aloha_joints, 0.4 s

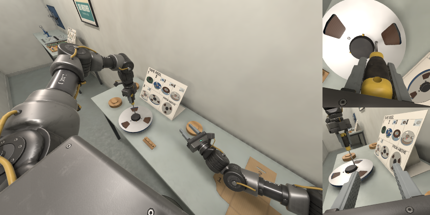R joints 55 21 -109 102 33 -17 -128, 497 96 211, 50 86 -9, 87 -50 0, 55. L joints 99 51 -125 70 -65 14 31, 550 533 186, 0 0 -100, 98 17 0, 33. Torso joints 872. Base. Head 30 46. Camera 120 40 748, 60 35 -72, 50 -87 0
[1.720, 0.889, -2.186, 1.224, -1.127, 0.251, 0.538, 0.30, 0.960, 0.368, -1.900, 1.777, 0.571, -0.294, -2.242, 0.50, 0.872, 0.000, 0.000, 0.000, 0.522, 0.804]

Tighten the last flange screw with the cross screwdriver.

[1.717, 0.887, -2.194, 1.218, -1.119, 0.262, -0.346, 0.00, 0.960, 0.367, -1.900, 1.774, 0.570, -0.292, -2.239, 0.50, 0.872, 0.000, 0.000, 0.000, 0.521, 0.804]
